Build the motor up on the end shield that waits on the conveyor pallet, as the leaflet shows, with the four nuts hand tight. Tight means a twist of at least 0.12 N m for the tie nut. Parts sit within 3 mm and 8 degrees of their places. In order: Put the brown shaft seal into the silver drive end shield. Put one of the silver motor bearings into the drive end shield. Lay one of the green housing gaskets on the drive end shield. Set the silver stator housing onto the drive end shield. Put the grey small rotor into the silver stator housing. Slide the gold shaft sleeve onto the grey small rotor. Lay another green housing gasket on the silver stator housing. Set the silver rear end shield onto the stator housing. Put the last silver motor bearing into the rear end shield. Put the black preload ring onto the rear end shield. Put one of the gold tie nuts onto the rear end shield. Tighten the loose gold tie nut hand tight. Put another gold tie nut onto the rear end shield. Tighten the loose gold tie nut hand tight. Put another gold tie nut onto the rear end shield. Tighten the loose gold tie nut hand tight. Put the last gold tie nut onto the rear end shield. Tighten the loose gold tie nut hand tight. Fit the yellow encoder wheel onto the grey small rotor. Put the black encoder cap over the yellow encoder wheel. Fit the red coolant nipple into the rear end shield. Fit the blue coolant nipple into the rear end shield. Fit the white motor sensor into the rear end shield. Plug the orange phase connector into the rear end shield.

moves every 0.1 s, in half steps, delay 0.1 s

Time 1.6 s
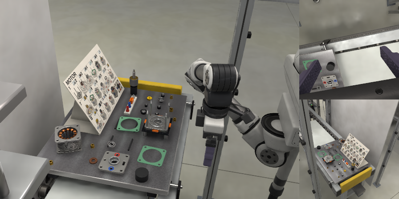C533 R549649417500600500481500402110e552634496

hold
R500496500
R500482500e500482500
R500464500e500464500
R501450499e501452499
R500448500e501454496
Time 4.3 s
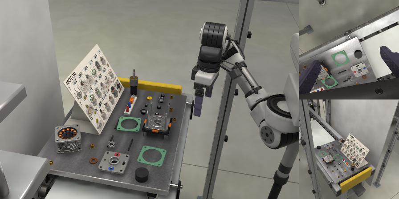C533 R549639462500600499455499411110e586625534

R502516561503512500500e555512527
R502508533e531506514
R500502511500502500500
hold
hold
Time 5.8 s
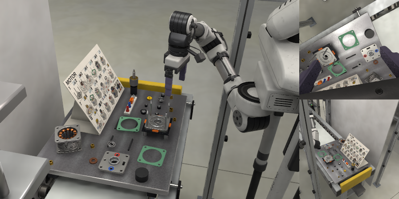C533 R528642490500600500454500411110e569627558

B519483507
B509492503
hold
hold
hold
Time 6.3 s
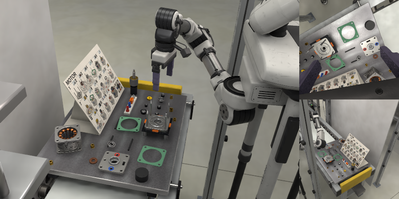C533 R520642496500600500456500410110e559627565

hold
hold
hold
R483528497500500500460e513492501
R463558497500500500460e511498503
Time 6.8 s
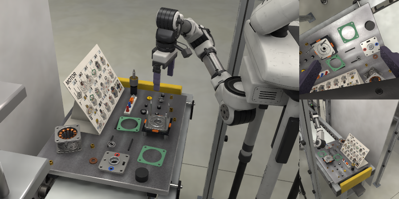C533 R520642496500600500456500410110e560626565

R446580498500500500460e490518504
R435590498e468538504
R429594498e459542502
R426594498500500500460e458540497
R424588495499500501467
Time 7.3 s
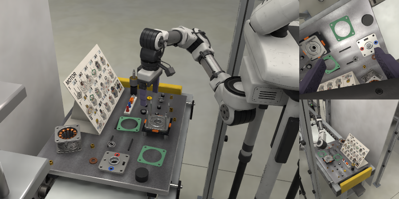C533 R504664496501600500456501410076e553634566

R422584493500500503500
R418584492
R417584493
R415584495
R417584496
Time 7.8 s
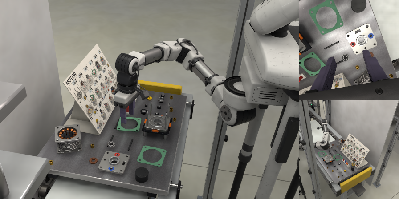C533 R486684494500600500456501410050e542642563

R417584496
R418584495
R418584495
R419588496
R428592496
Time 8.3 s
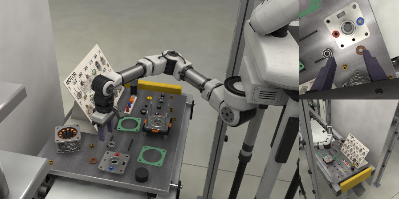C533 R462708493500600500456501410050e527655554

R439592496
R460582497
R479566499
R492538500
R497514500
